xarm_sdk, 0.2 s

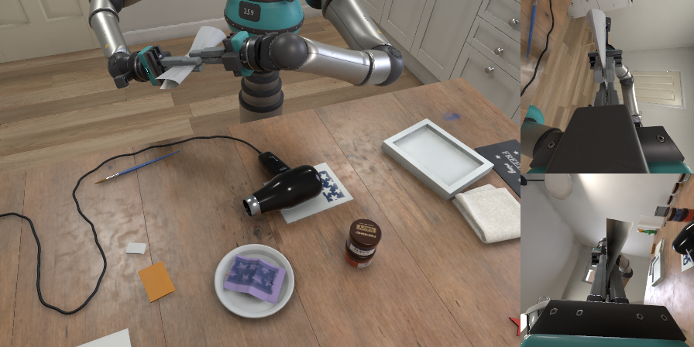R 426 53 276, -1 95 31, 0 31 -95, 4. L 390 30 270, 0 -95 -31, 0 -31 95, 2. Camera 1024 499 744, -60 -29 -74, -45 89 1
right.set_servo_cartesian([425.6, 53.4, 276.4, -72.0, -0.4, 0.4])
right.set_gripper_position(38)
left.set_servo_cartesian([390.2, 30.2, 269.5, 108.0, 0.1, 0.1])
left.set_gripper_position(18)

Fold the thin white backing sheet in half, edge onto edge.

right.set_servo_cartesian([443.5, 53.4, 276.4, -72.0, -0.4, 0.4])
right.set_gripper_position(6)
left.set_servo_cartesian([390.3, 30.4, 269.4, 108.0, 0.1, 0.1])
left.set_gripper_position(0)
